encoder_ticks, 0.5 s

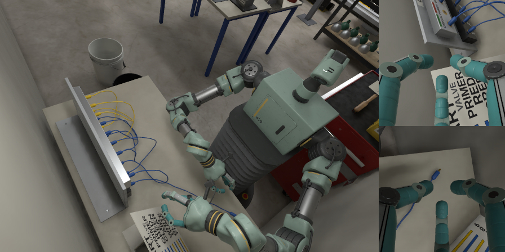R joints 54 19 -60 111 117 -87 50, 350 103 146, -32 71 -63, 66 65 39, 26, tips 0 -21 147, 19 11 146, -18 10 147. L joints 72 28 -41 87 111 -87 64, 631 51 328, 34 -76 -56, -88 -5 -47, 26, tips 0 21 147, 18 -11 147, -19 -10 147. Torso joints 361. Base. Camera 790 150 1018, -44 -35 -83, -81 55 20
2667,2259,1367,3313,3375,1053,2622,26,0,-21,147,19,11,146,-18,10,147,2867,2367,1576,3039,3316,1054,2773,26,0,21,147,18,-11,147,-19,-10,147,361,0,0,2048

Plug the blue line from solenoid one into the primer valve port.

2578,2113,1336,3126,3272,1059,2490,27,0,-22,147,19,11,147,-18,11,147,2868,2367,1576,3040,3316,1054,2773,26,0,21,147,18,-11,147,-19,-11,147,361,0,0,2048
